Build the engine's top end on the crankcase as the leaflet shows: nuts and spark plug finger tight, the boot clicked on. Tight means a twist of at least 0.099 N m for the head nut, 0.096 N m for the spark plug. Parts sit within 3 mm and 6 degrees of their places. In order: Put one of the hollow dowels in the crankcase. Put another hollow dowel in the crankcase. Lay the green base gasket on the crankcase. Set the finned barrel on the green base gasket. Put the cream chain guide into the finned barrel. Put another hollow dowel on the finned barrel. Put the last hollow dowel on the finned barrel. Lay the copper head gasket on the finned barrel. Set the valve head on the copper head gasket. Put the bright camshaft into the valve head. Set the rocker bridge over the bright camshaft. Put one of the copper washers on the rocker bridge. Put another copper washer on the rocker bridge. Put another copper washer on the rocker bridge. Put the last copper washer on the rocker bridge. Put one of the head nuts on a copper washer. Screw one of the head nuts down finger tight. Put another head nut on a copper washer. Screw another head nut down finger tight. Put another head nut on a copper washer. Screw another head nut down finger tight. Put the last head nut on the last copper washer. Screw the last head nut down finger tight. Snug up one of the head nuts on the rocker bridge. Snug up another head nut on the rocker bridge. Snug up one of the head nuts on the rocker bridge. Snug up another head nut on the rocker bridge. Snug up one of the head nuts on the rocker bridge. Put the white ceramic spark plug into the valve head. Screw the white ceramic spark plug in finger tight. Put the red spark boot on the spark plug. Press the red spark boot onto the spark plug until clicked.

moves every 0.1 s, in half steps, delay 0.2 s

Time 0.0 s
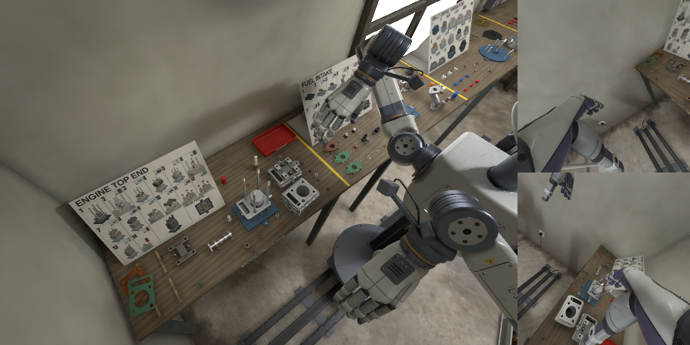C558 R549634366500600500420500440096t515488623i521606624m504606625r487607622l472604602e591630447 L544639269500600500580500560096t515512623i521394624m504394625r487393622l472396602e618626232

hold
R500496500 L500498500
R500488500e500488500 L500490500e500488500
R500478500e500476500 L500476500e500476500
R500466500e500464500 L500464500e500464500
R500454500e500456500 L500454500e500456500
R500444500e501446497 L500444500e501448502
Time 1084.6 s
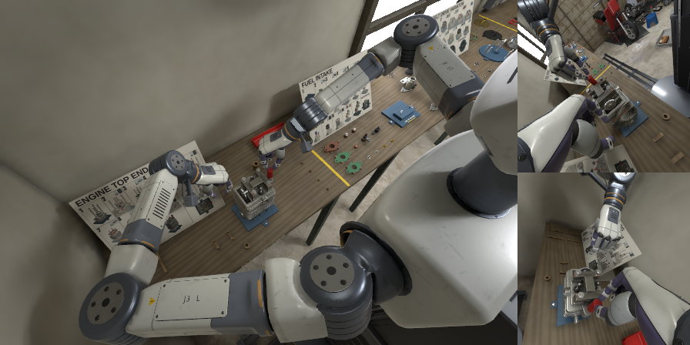C558 R503676364500599486400500501001t515534624i516556626m506543574r490540566l479539560e595596408 L462682344500600500411500454014t516474624i521433626m506457574r491460566l478460560e438621256

R503502500t500505500
Rt500504499i500497499
R501504499t502515494i503485494m500500498r500500498l500501498
R500506497t503526488i505473487m500500497r500500497l501500497
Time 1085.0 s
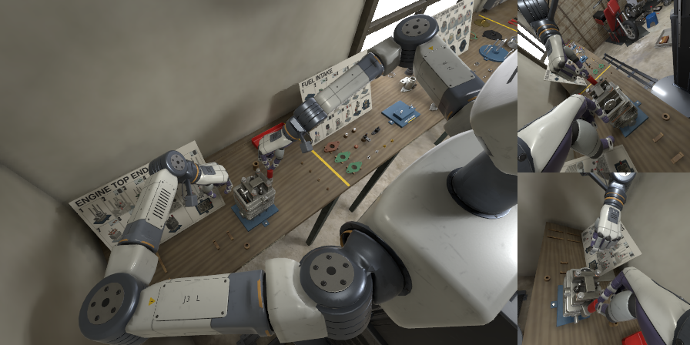C558 R503676364500599486400500501000t515539625i517552625m506543574r490540566l479539560e595596408 L462682344500600500411500454014t516474624i521433626m506457574r491460566l478460560e438621256

R500508497t504533482i506466480m500500497l501500497
R500508500m500500497r500500497l501501497
R501510501m500500497r500500497l501500497
R500512503m500500497r500500497l500500498
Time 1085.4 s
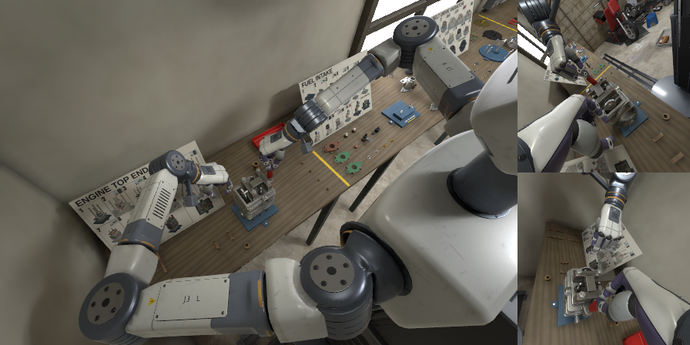C558 R504676363500599486400500501000t513542624i518549625m506543571r490540563l479539557e595597408 L462682344500600500411500454014t516474624i521433626m506457574r491460566l478460560e438621256

R498514504m500500497r500500497l500500498
R498516504m500500497l500500498
Rm500500497r500501497l500501498
Rm500500497
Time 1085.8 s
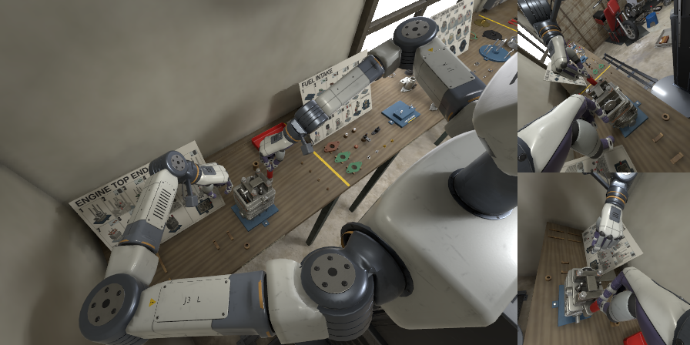C558 R504677363500599486400500501000t511544623i518549625m506543568r490540560l479539554e595598408 L462682343500600500411500454014t516474624i521433626m506457574r491460566l478460560e438621256

Rm500501498l500501499
Rm500501498r499501499l500501499
hold
Rm500501499r499501499l500501499
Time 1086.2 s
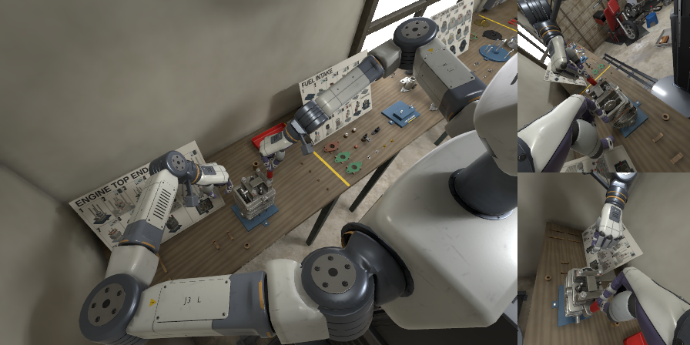C558 R504677363500599486400500501000t510544622i518548625m506544563r490541557l479541552e595598408 L463682343500600500411500454014t516474624i521433626m506457574r491460566l478460560e438621256

R497518506r500502499
hold
R497522508
R497524508
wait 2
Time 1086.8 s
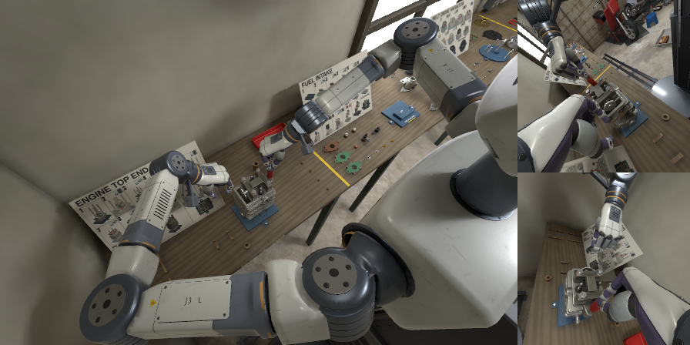C558 R504677363499599486400500501000t510544622i518548625m506545563r490543556l478542551e595598408 L463682343500600500411500454014t516474624i521433626m506457574r491460566l478460560e438621256

R497520508
R497516508
R498510507
R497504506
R497500506
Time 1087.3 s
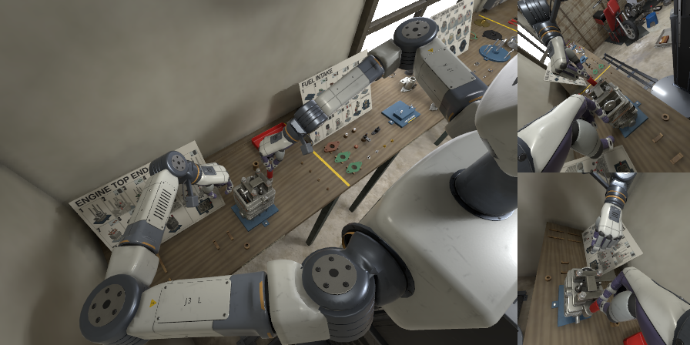C558 R504677363500599486400500501000t511544623i518548625m506545563r490543556l478542551e595598408 L463682343500600500411500454014t516474624i521433626m506457574r491460566l478460560e438621256

R497496503
R500492500t508507498i501496498m500500501r500500501
Rt508508498i501496498m500499502r500499502l500500501
Rl500499502
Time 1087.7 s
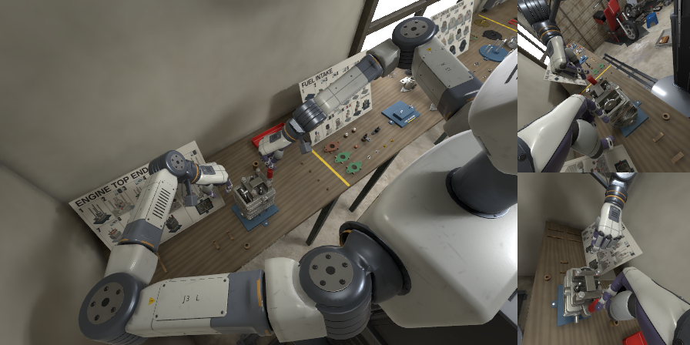C558 R503677364500599486400500501000t509555618i520534618m506546562r490543556l478542551e595598408 L462682344500600500411500454014t516474624i521433626m506457574r491460566l478460560e438621256

Rt507504500i500499500m500499503r500499502
R499500501t507497503i499506503m500499503r500499502l501499502
Rt506494504i498510504m500499505r500499503l501499503
Rt507491504i498511504m500499506r500499505l501499504
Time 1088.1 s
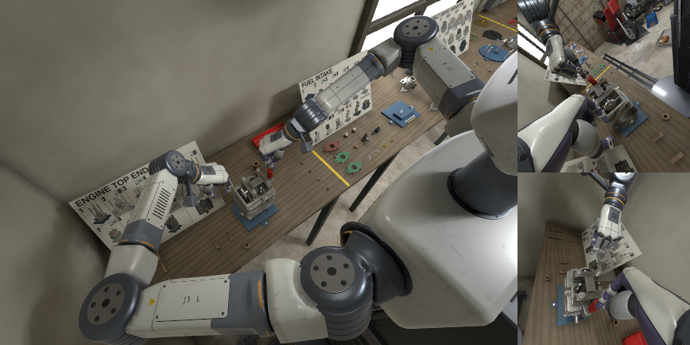C558 R503676364500599486400500501000t508551620i519539621m506545564r490542558l478541553e595597408 L462682344500600500411500454014t516474624i521433626m506457574r491460566l478460560e438621256

Rt506492504m500499506l500499504
Rt507490503i498512504m500500505r500499503l500500502
Rt506484503i497519504m500500503r500500502l500500502
Rt506481502i497523503m500500502r500500502l500500502
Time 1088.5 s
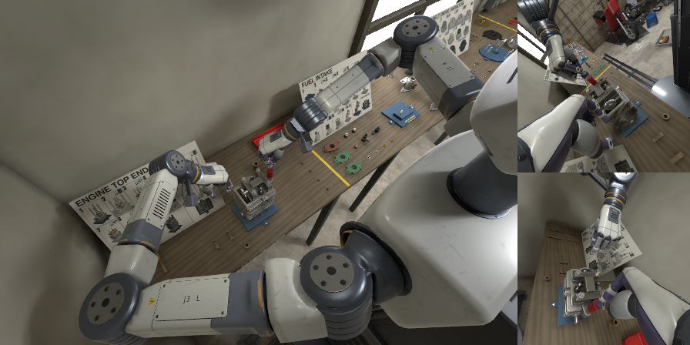C558 R503676364500599486400500501000t507548622i518542623m506543570r490541563l479539557e595597408 L462682344500600500411500454014t516474624i521433626m506457574r491460566l478460560e438621256

Rt506479502i497523502m500500502r500500502
Rt504487501i498517500
Rt502494500i500507499
hold
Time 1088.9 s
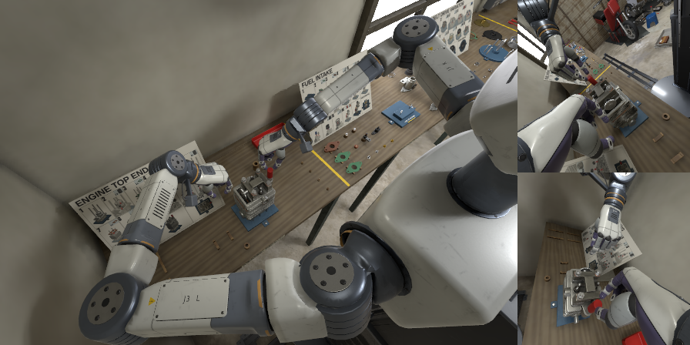C558 R503676364500599486400500501011t513528624i515565626m506544574r490540566l479539559e595597408 L462682344500600500411500454014t516474624i521433626m506457574r491460566l478460560e438621256

hold
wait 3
R500502500
R500508500
R500512500
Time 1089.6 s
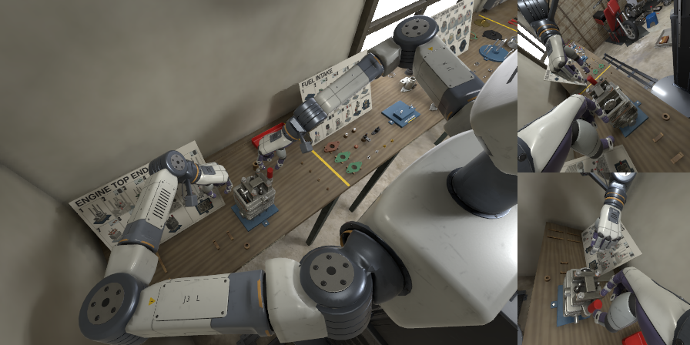C558 R503676364500599486400500501016t515525624i516569625m506544574r490540566l478539559e595597408 L462682344500600500411500454014t516474624i521433626m506457574r491460566l478460560e438621256

R500516500
R499518501
R500518500e497508500
R500516500e497506500 Le500494500
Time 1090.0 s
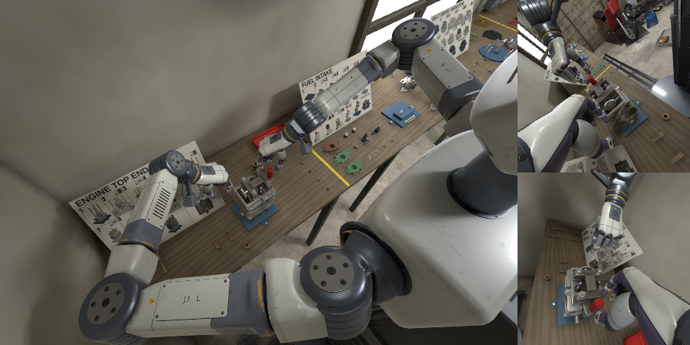C558 R503678364500599486400500501016t515525624i516569625m506544574r490540566l478539559e595598408 L462682344500600500411500454014t516474624i521433626m506457574r491460566l478460560e438621256

R500512500e497504500
R500508500
hold
hold
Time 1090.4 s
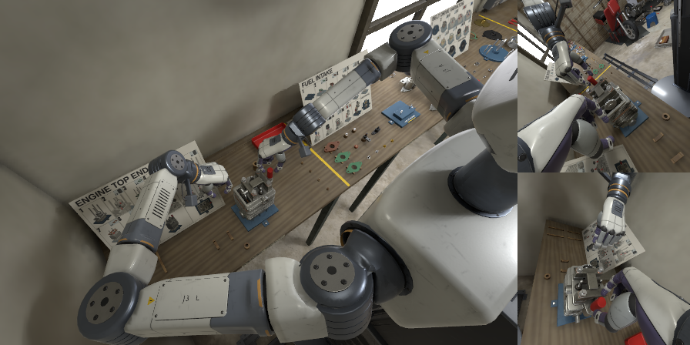C558 R503681364500599486400500501016t515525624i516569625m506544574r490540566l478539559e594600408 L462682344500600500411500454014t516474624i521433626m506457574r491460566l478460560e438620256

hold
R500500500t500505500i499496500
R503500500
Rt500505500i500495500
Rt500504500i500495500
Rt500503500i500495500
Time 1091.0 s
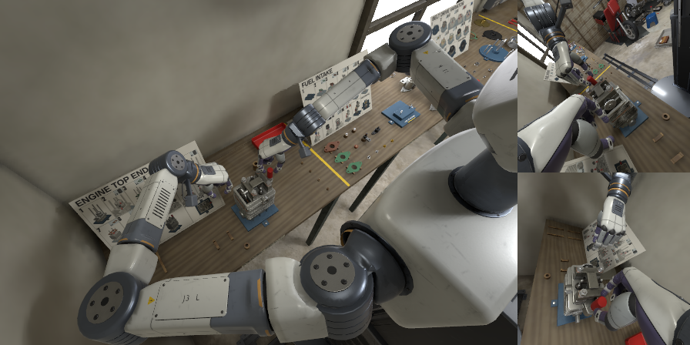C558 R503681364500599486400500501013t515527624i515567625m506544574r490540566l478539559e594600408 L462682344500600500411500454014t516474624i521433626m506457574r491460566l478460560e438620256

Rt500503500i500499500
Rt500502499i500496499
Rt500504499i501494498m500500497r500500498l500500498
Rr500500497
Rt500505499i501494499m500500497l501500497
Rm500500497r500500497
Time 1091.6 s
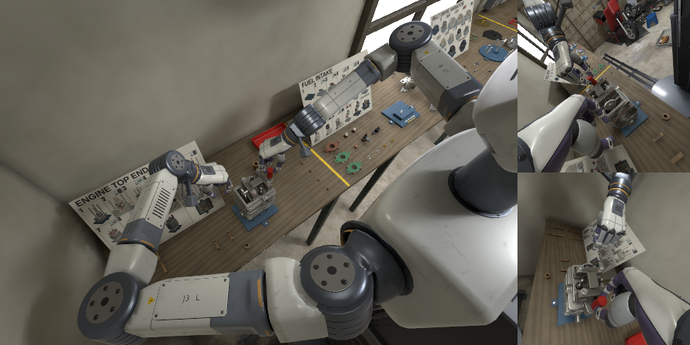C558 R503681364500599486400500501007t515531624i515563626m506544574r490540566l478539559e594600408 L462682344500600500411500454014t516474624i521433626m506457574r491460566l478460560e438620256

Rm500500497r500500497l500501498
Rm500500497l500501498
hold
Ri501494498r500501499
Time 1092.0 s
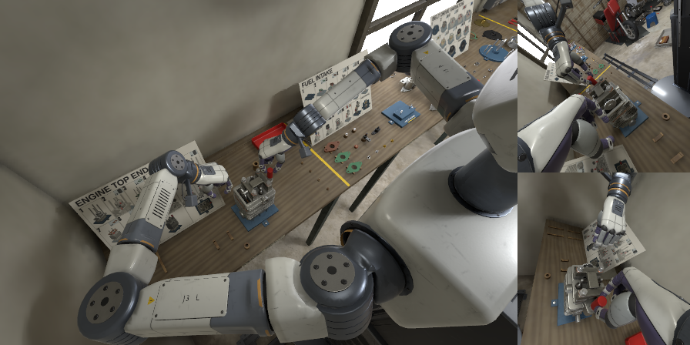C558 R503681364500599486400500501007t515532624i515563626m506544570r490540562l479539556e594600408 L462682344500600500411500454014t516474624i521433626m506457574r491460566l478460560e438620256

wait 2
R500498500
R500496500
R500494500
R501494499
R501492499
hold
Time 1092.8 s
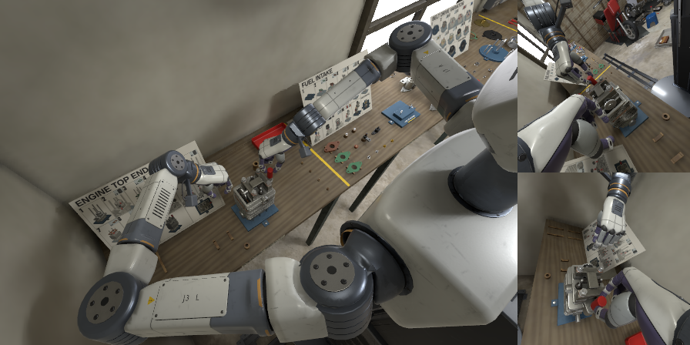C558 R503681364500599486400500501007t515531624i516562626m506544568r490541560l479540554e594600408 L462682344500600500411500454014t516474624i521433626m506457574r491460566l478460560e438620256

R500494500
hold
hold
hold
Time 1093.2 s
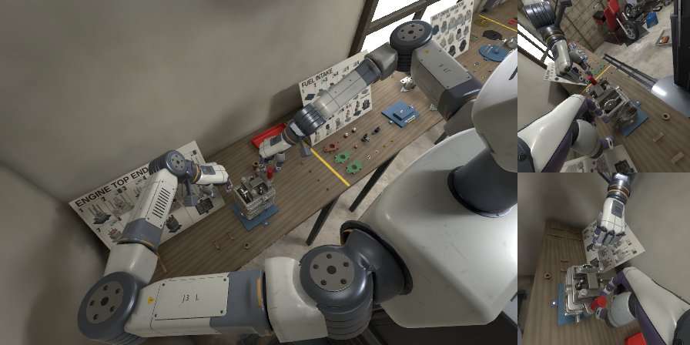C558 R503680364500599486400500501007t515532624i516563626m506544568r490541560l479540554e595600408 L462682344500600500411500454014t516474624i521433626m506457574r491460566l478460560e438620256

Rt500503499i500497499 Lt499507500i494492500
Rt500501500i500501500
R503496500t500498500i500502500
R503494500t500496500i500504500
R503488500t500489500i500510500m500500502r500500502l500500501 L496496493
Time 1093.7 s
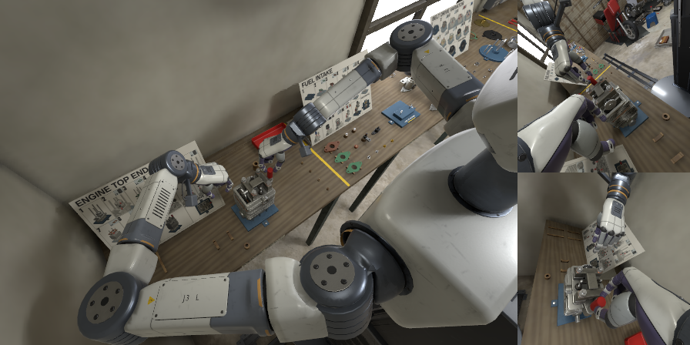C558 R503680364500599486400500501008t515531624i515564626m506544568r490541560l479540554e594600408 L462682344500600500411500454023t515479624i516427626m506457574r491460566l478460560e438620256

R501482499t500489500i500510500m500499503l500499502 L493492487500502500500
R501474499t500493500m500500505l500499504 L488488479
R503470500i499502500m500500504r500500502l500499503 L489488474500504500500
R507468507501498501500m500500503 L486486471
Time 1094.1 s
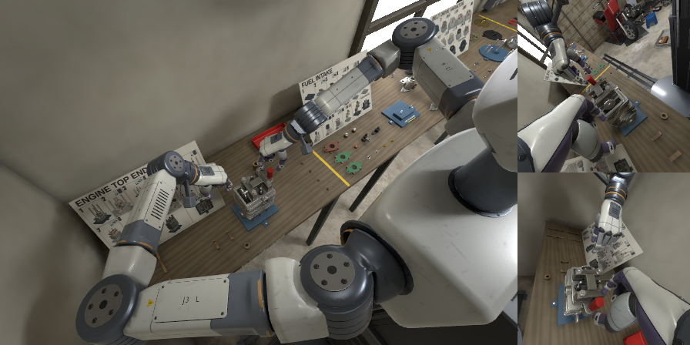C558 R504677364500599486400500501023t515521625i515574626m506543570r490541562l479540556e595598408 L461681342500600500411500455024t515480624i515426626m506457574r491460566l478460560e438620255

R512470516503496500500m500500502r500500502l500500502 L485486473500504500500
R519478529506492500500r499500502 L484484474
R526486542506490500500e530466499 L484486474500504500500
R533494549508488500500r500499501 L485486473
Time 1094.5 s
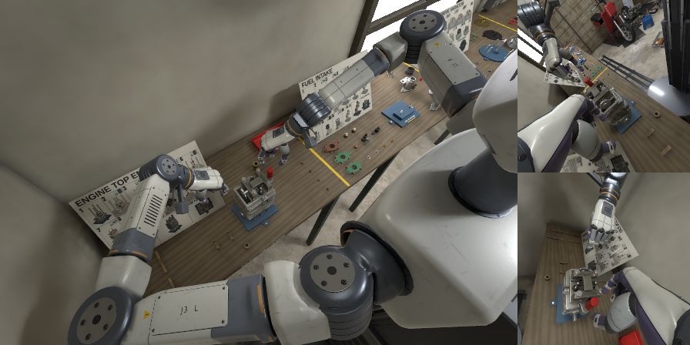C558 R505671366500599488400500500025t515519624i515575626m506543574r490541564l478539559e598594408 L459679337500600500410500457024t515480624i515426626m506457574r491460566l478460560e438618250

R537498550508488500500r500499501 L486486474
R539504549508486500500 L486484474500502500500
R540510550506488500500 L486486474500504500500
R537516548506490500500 L486488474
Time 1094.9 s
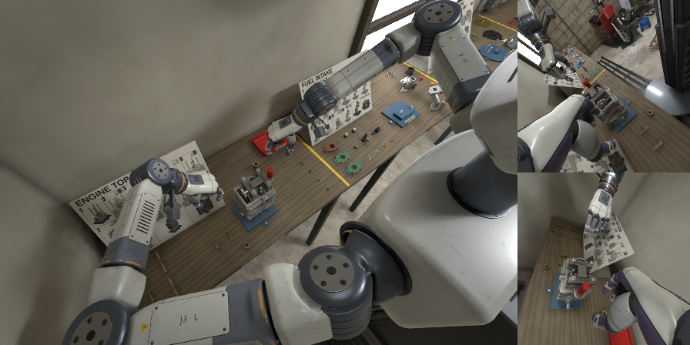C558 R511670374500600492400500493025t515519624i515575626m506543574r490540565l478539560e605588408 L456676332500600500409500458024t515480624i515426626m506457574r491460566l478460560e438617246

R536520546506490500500 L485490476500504500500
R530520540506492500500 L485490476
R529518539503492500500 L482490473499504499500
R525516532503494500500 L485490476
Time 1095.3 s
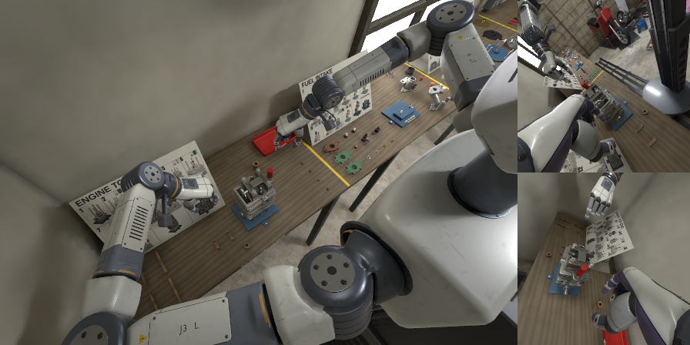C558 R519673384500600497401500484025t515519624i515575626m506543574r490540566l478539560e613589409 L453674327500600501408500460024t515480624i515426626m506457574r491460566l478460560e438615242

R523512527503494500500e524504499 L488492479
R521510522503496500500 L492494486500502500500
R515506519503496500500 L493494490
R511504512 L497496494
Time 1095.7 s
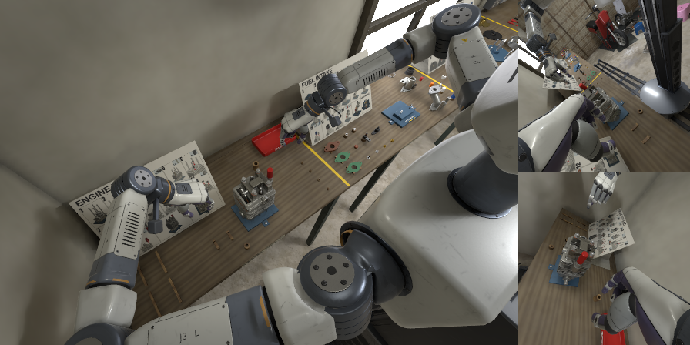C558 R523676390500600499402500480025t515519624i515575626m506543574r490540566l478539560e618591409 L451672322500600500408500461024t515480624i515426626m506457574r491460566l478460560e439614238

R507504507 L499498496
L499498496
R501500501
hold
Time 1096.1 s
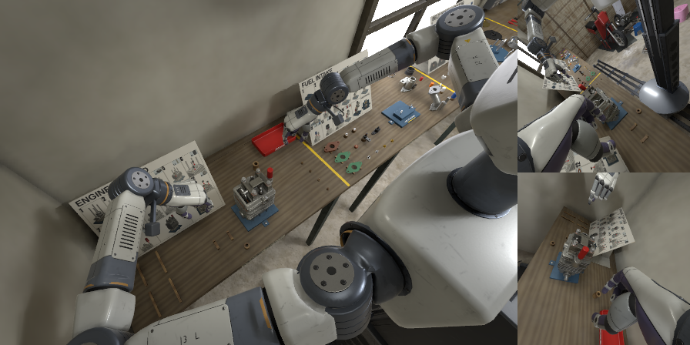C558 R525677392500600500402500479025t515519624i515575626m506543574r490540566l478539560e621592409 L450671321500600500407500462024t515480624i515426626m506457574r491460566l478460560e439613237

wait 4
L501500499
hold
hold
hold
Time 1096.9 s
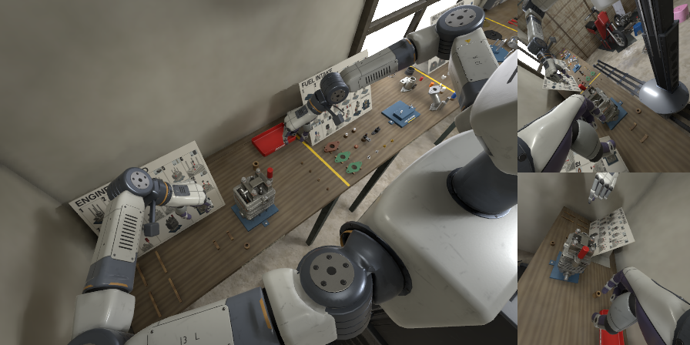C558 R526677392500600500402500479025t515519624i515575626m506543574r490540566l478539560e621592409 L450671321500600500407500462024t515480624i515426626m506457574r491460566l478460560e439613236

hold
hold
hold
hold
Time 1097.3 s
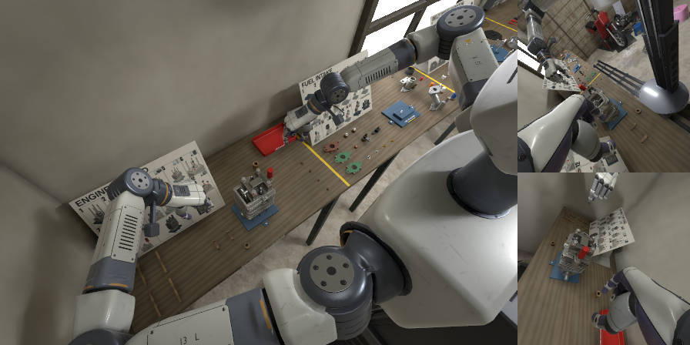C558 R526677392500600500402500479025t515519624i515575626m506543574r490540566l478539560e621592409 L450671321500600500407500462024t515480624i515426626m506457574r491460566l478460560e439613236

hold
hold
hold
hold
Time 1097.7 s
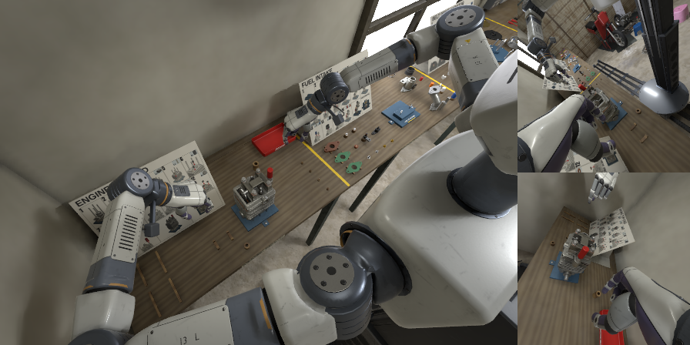C558 R526677392500600500402500479025t515519624i515575626m506543574r490540566l478539560e621592409 L450671321500600500407500462024t515480624i515426626m506457574r491460566l478460560e439613236

done
